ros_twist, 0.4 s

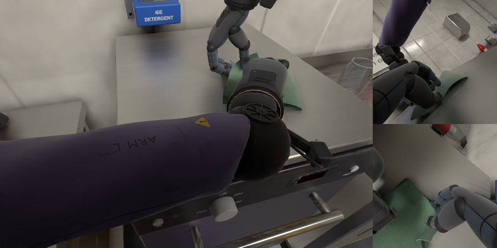R 562 -223 1149, -8 -50 -86, 39 78 -49, 14, tips 17 26 106, 26 56 106, 7 56 106. L 465 -236 1146, 56 -39 -73, -60 42 -68, 14, tips 16 -26 106, 26 -55 106, 7 -55 106. Head -15 44. Camera 215 -22 1352, 69 -19 -70, -26 -97 0

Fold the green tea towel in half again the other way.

right_twist: {linear: {x: 0.057, y: -0.018, z: 0.000}, angular: {x: 0.00, y: 0.00, z: 0.00}}
right_gripper: {position: 0.001}
right_thumb: {thumb_x: 0.003, thumb_y: 0.014, thumb_z: -0.004}
right_index: {index_x: 0.000, index_y: -0.011, index_z: -0.004}
right_middle: {middle_x: 0.000, middle_y: -0.004, middle_z: -0.003}
left_twist: {linear: {x: 0.000, y: 0.000, z: 0.000}, angular: {x: 0.00, y: 0.00, z: 0.00}}
left_gripper: {position: 0.017}
left_thumb: {thumb_x: 0.003, thumb_y: 0.003, thumb_z: -0.001}
left_index: {index_x: 0.000, index_y: 0.000, index_z: 0.000}
left_middle: {middle_x: 0.000, middle_y: 0.000, middle_z: 0.000}
head: {pan: 0.00, tilt: 0.00}
